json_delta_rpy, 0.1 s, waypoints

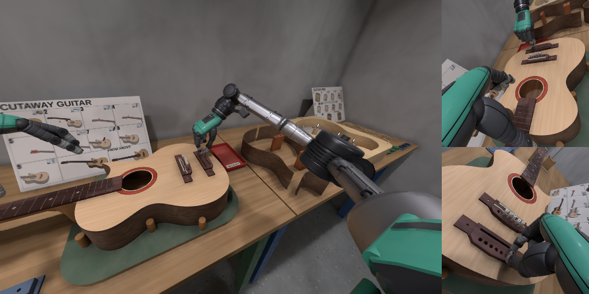R 572 -210 996, 2 3 -100, -3 100 3, 0, tips 15 39 125, 16 60 126, 6 45 64, -10 42 57, -21 41 52. L 483 154 1102, -6 -27 -96, -53 82 -20, 96, tips 15 12 123, 21 -106 124, 4 -106 125, -13 -107 122, -28 -104 102. Base. Camera 145 -42 1304, 74 -41 -54, -45 -89 6

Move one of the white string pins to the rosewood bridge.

{"right": {"position": {"x": 0.0, "y": 0.1, "z": -0.1}, "grip": 0.01, "thumb": {"thumb_x": -0.1, "thumb_y": -1.5, "thumb_z": 0.0}, "index": {"index_x": 0.0, "index_y": 2.0, "index_z": 0.0}, "middle": {"middle_x": -0.1, "middle_y": 0.0, "middle_z": -0.2}, "ring": {"ring_x": 0.0, "ring_y": 0.1, "ring_z": -0.2}, "little": {"little_x": 0.5, "little_y": -1.3, "little_z": 1.3}}, "left": {"position": {"x": -0.1, "y": -0.1, "z": 0.3}, "rotation": {"roll": 0.3, "pitch": 0.0, "yaw": 0.9}}, "base": {"forward": -0.1, "left": 0.2, "turn_left": 0.0}}
